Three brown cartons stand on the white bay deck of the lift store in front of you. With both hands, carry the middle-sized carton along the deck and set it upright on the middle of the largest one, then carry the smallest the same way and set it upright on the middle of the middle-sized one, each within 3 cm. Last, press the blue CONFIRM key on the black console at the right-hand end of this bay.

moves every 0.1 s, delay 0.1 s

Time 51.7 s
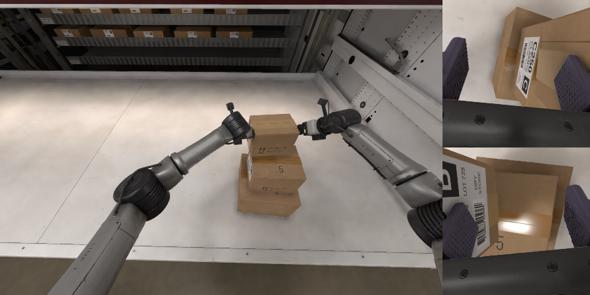C550 R590622373476581554597516518091e620586270 L519624370513581557599486498091e451594291 E500550

B500493484
B500492484
B500492484
B500493485
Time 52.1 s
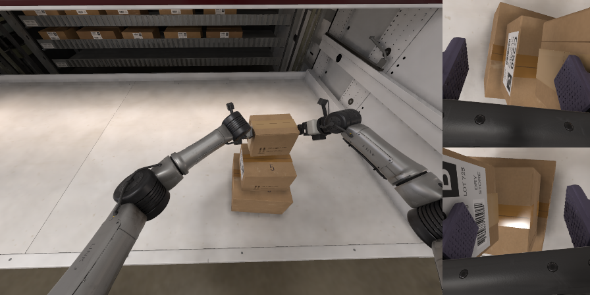C550 R590622373476581554597516518091e620586269 L519623370513581557599486498091e451595291 E500550

B500494488
B500496491
B500497494
hold
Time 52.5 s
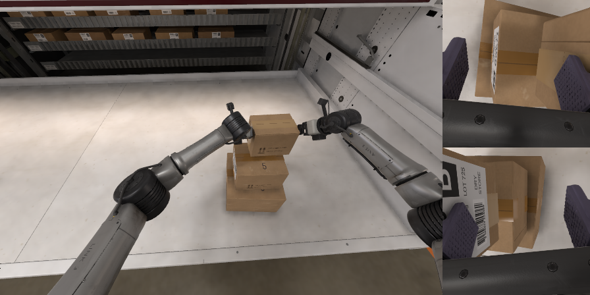C550 R590622373476581554597516518091e620586269 L519623370513581557599486498091e451594291 E500550

hold
hold
hold
hold
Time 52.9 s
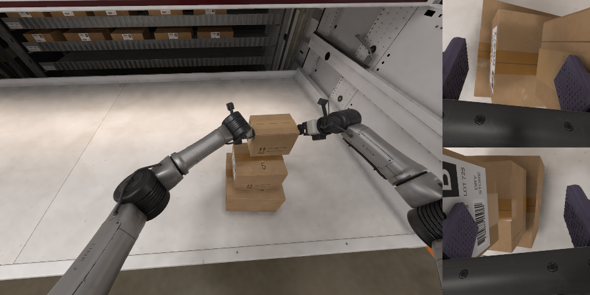C550 R590622373476581554597516518091e620586269 L519623370513581557599486498091e452595291 E500550

R483502498 L507500495
R477508494 L501506491
R472516490 L495514487
R470521488 L494519486
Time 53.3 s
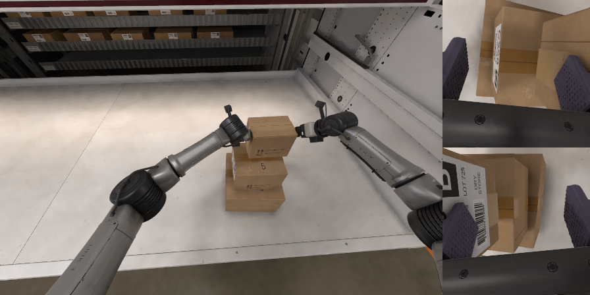C550 R587625371476581554597516518091e621587268 L516626368513581557599486498091e449596290 E500550

R474523491 L497521489
R480521495 L503521493
R485519498 L508518497
R487515500 L511513498
